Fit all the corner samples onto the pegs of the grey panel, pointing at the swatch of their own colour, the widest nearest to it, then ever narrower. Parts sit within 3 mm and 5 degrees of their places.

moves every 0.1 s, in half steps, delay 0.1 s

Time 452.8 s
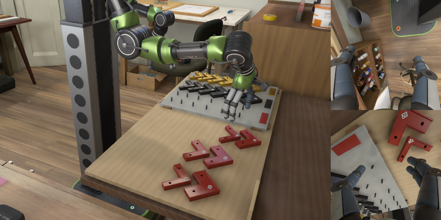C528 R566612458500600500430500428094t500444646i512554647m488554647e477564485 L500625594519596481424527559126t500575645i512426647m488426647e434544642

R451516417
R466522444
R481526467498498501500
R491518487
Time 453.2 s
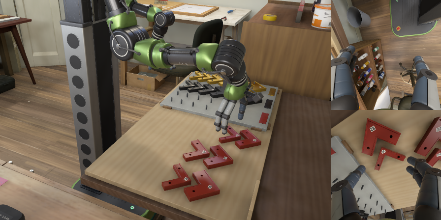C528 R557614443500600500432500427094t500444646i512554647m488554647e475564480 L499624594520596481424527559126t500575645i512426647m488426647e434544642

hold
hold
hold
hold
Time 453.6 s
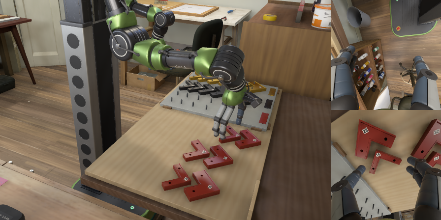C528 R556617441500600499432500426094t500444646i512554647m488554647e475564480 L499625594520596481424527559126t500575645i512426647m488426647e434544642

hold
hold
R499500503
hold
hold
R498498501
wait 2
R500504500t500504500i500495500m500495500
R500512500500502500500
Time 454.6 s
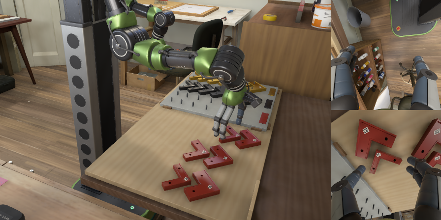C528 R556617442500600499432499426094t500444646i512554647m488554647e475564480 L500625594520596481424527559126t500575645i512426647m488426647e434544642

R500522500t500501500i500499500m500499500
R498526501t500504500i500497500m500497500
R497526499t500502500i500499500m500499500
R497520499t500503500i500497500m500497500
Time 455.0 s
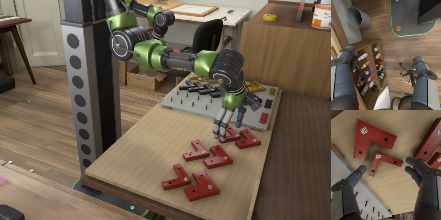C528 R556620442500600500432499427087t500447646i512551647m488551647e475563480 L500625594520596481424527559126t500575645i512426647m488426647e434544642

Rt500500499i500501500m500501500
R498504501t500499500i500501500m500501500
Rt500499500i500501500m500501500
hold
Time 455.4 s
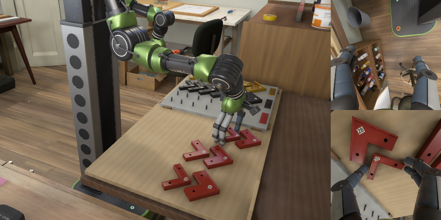C528 R556623441500600500432499427084t500449645i512550647m488550647e475563480 L500625594520596481424527559126t500575645i512426647m488426647e434544642

hold
R498500501t500509500i500492500m500492500
Rt500502500i500499500m500499500
R500502500t500505500i500496500m500496500
R500500500t500505500i500495500m500495500
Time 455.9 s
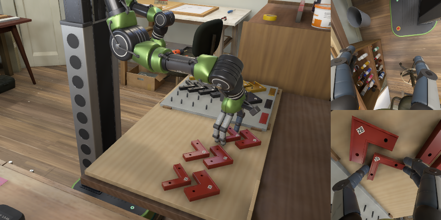C528 R556623441500600499432499427077t500453645i512547647m488547647e475563480 L500625594520596481424527559126t500575645i512426647m488426647e434544642

Rt500505500i500495500m500495500
Rt500505500i500495500m500495500
Rt500499500i500495500m500501500
Rt500503500i500498500m500498500
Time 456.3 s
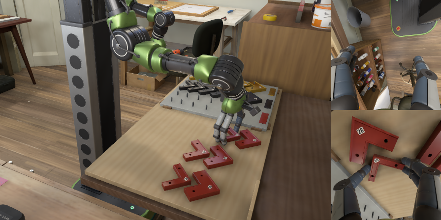C528 R557623441500600499432499427069t500457646i512542647m488544647e475563480 L500625594520596481424527559126t500575645i512426647m488426647e434544642

Rt500507500i500497500m500494500
Ri500497500
Rt500507499i500495499m500493499
R498496501t500507499m500492499
R498482501m500491499
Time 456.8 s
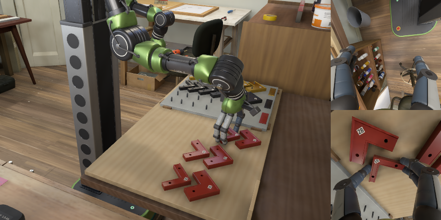C528 R557623441500600499432499427065t500459645i512538646m488544647e475563480 L500625594520596481424527559126t500575645i512426647m488426647e434544642

R497464507
R485444521i500498500
R470436541502502499500
R450448566502504499500
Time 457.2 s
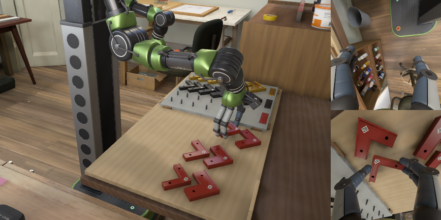C528 R556617443500600499432500427064t500459645i512538646m488544646e474564480 L500625594519596481424527559126t500575645i512426647m488426647e434544642

R434466586500506500500
R425486601
R425494609501504502500
R425500611501504502500
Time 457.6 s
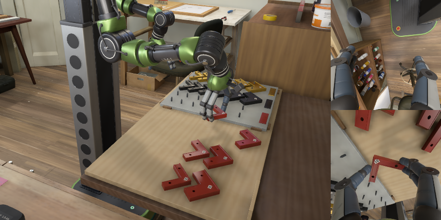C528 R545611457500600499430500429064t500459645i512538646m488544646e463569490 L499625594520596481424527559126t500575645i512426647m488426647e434544642

R426500610501504502500
R425500609501504502500
R427498607502504499500
R424498607502506499500
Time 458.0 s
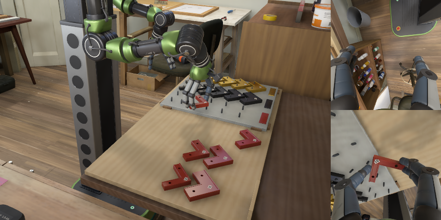C528 R533611476500600499428499431064t500459645i512538646m488544646e447572501 L499625594520596481424527559126t500575645i512426647m488426647e434544642

R424500607
R429502599501504502500
R437504586501504502500
R452510565
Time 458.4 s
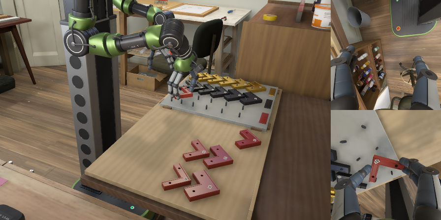C528 R521611494500600499426499433064t500459645i512538646m488544646e429571508 L499624594520596481424527559126t500575645i512426647m488426647e434544642

R466512544
R482510524
hold
hold
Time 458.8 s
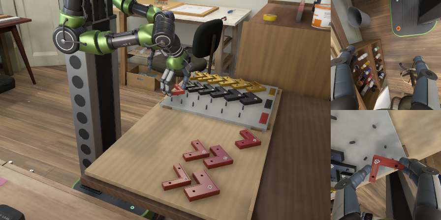C528 R515613501500600499425499434064t500459645i512538646m488544646e419569509 L499624594520596481424527559126t500575645i512426647m488426647e434544642

hold
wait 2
R502502499
hold
hold
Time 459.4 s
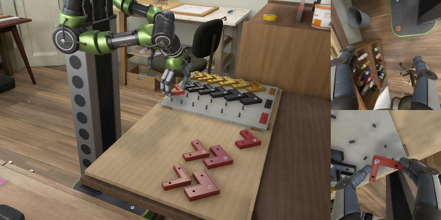C528 R515613502500600500425500434064t500459645i512538646m488544646e419569509 L499624594520596481424527559126t500575645i512426647m488426647e434544642

hold
R501502502
R502506503
R502512503
R501518502
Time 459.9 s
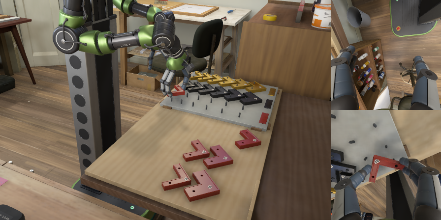C528 R515614502500600500425500434064t500459645i512538646m488544646e419569508 L499624594520596481424527559126t500575645i512426647m488426647e434544642

R501522502
R500526500
R500524500
R498522501
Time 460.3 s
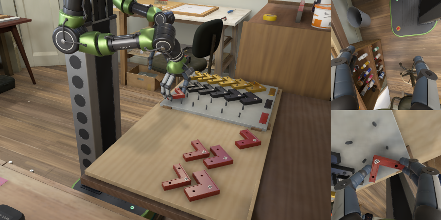C528 R516618502500600500425500434064t500459645i512538646m488544646e419569508 L499624594520596481424527559126t500575645i512426647m488426647e434544642

R498516501
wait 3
R500500500t500503500i500499500m500496500
R500498500t500501500i500500501m500500501
R500494500t500498500i500502500m500502500
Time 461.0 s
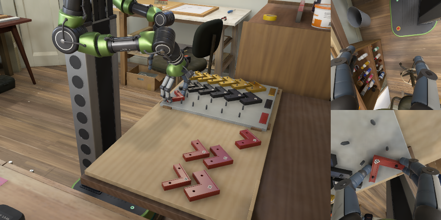C528 R516620502500600500425500434065t500459645i512538646m488544646e418568508 L499625594520596481424527559126t500575645i512426647m488426647e434544642

R500490500t500497500i500503500m500502500
R500482500t500496500i500504500m500503500
R501472494t500492500i500510500m500507500
R500464467t500492500i500510500m500506500
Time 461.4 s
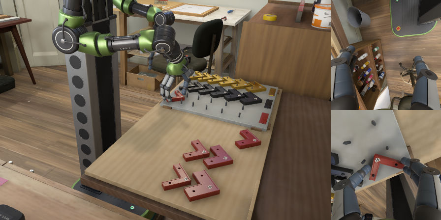C528 R516618502500600500425500433072t500456645i512542647m488547647e418568508 L499624594520596481424527559126t500575645i512426647m488426647e434544642

R500462433i500507500m500502500
R500472397500498500500
R502486375
R500496364
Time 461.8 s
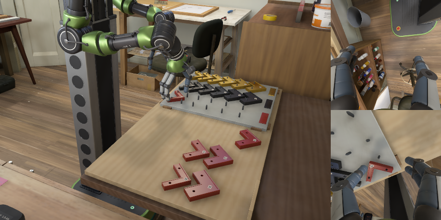C528 R516613491500600500426500433085t500449645i512550647m488551647e422569511 L499624594520596481424527559126t500575645i512426647m488426647e434544642

R497498361
R497498361
R495498360498498501500
R496500359
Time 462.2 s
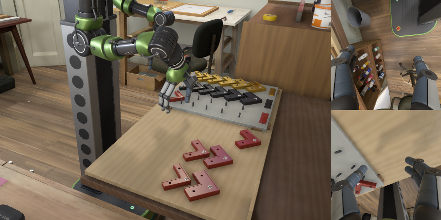C528 R515612467500600501426501433085t500449645i512550647m488551647e435571510 L499624594520596481424527559126t500575645i512426647m488426647e434544642

R498500358
R500498357498498501500
R499498360
R499498360
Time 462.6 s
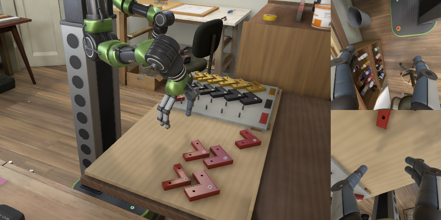C528 R515612443500600501427500432085t500449645i512550647m488551647e447572499 L499624594520596481424527559126t500575645i512426647m488426647e434544642

R499500362498498501500
R497500361
R494498358
R494496358
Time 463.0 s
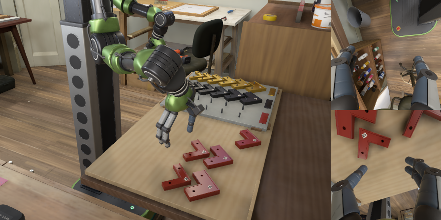C528 R514613419500600501427500431085t500449645i512550647m488551647e456569482 L499624594520596481424527559126t500575645i512426647m488426647e434544642

R496496362499498498500
R496502376
R495510393
R494520425
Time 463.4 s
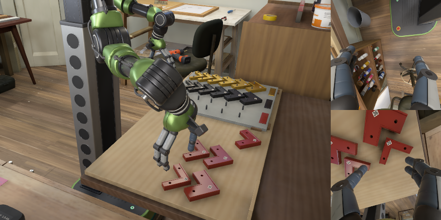C528 R514613396500600501428501430085t500449645i512550647m488551647e463561463 L499624593520596481424527559126t500575645i512426647m488426647e434544642

R497524454
R498518482
R499508496
R499502503498500501500
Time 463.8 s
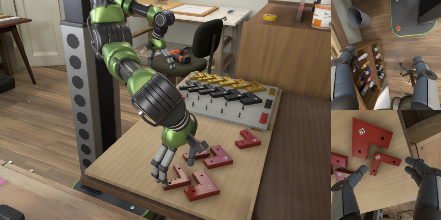C528 R513617388500600501428501430085t500449645i512550647m488551647e465555454 L499624593520596481424527559126t500575645i512426647m488426647e434544642

hold
R499498503
hold
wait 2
R498496504
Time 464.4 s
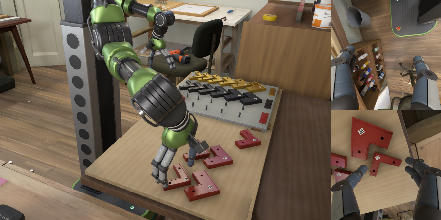C528 R513617388500600500428500430085t500449645i512550647m488551647e465555454 L499624593520596481424527559126t500575645i512426647m488426647e434544642

hold
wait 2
R499504503
R499512503
R498522504
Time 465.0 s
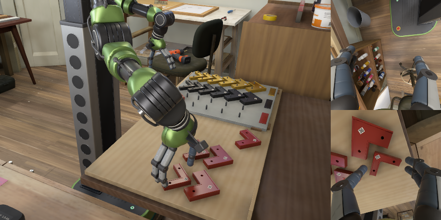C528 R513617388500600500428500430085t500449645i512550647m488551647e465556454 L499624594520596481424527559126t500575645i512426647m488426647e434544642

R498528504
R498526504
R501520504
R501510502
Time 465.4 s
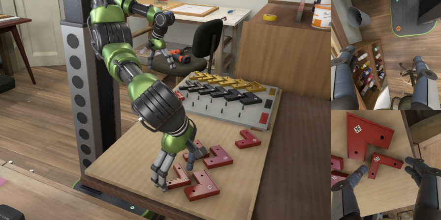C528 R513621389500600500428500430085t500449645i512550647m488551647e465555454 L499624593520596481424527559126t500575645i512426647m488426647e434544642

hold
hold
R499498503
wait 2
Rt500509500i500492500m500492500
R498500501t500502500i500499500m500499500
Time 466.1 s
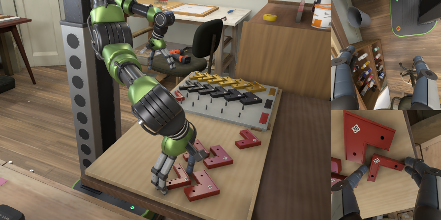C528 R513623389500600500428500430085t500449645i512550647m488551647e465555454 L499624594520596481424527559126t500575645i512426647m488426647e434544642

Rt500505500i500496500m500497500
Rt500505500i500495500m500495500
Ri500495500m500495500
Rt500505500i500495500m500495500
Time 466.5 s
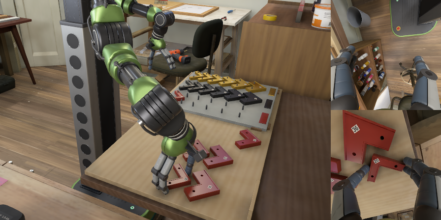C528 R513623389500600500428500430074t500455645i512545647m488546647e465555454 L499624594520596481424527559126t500575645i512426647m488426647e434544642

Rt500502500i500499500m500499500
Rt500505500i500497500m500496500
Rt500507500i500496500m500494500
R499496503
R499480503t500507499i500495499m500492499
R500462507
R503442527i500497500m500491500
